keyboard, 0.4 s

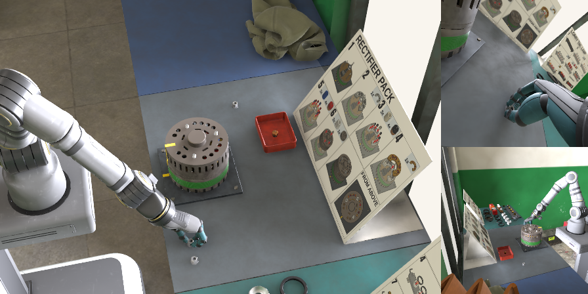R -96 1266 796, 0 100 0, 98 0 -19, 7, tips 13 31 104, 20 49 105, 5 51 105. Base. Camera 1279, -2 76 65, 100 2 0

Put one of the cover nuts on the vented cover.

> r24 q4 x7
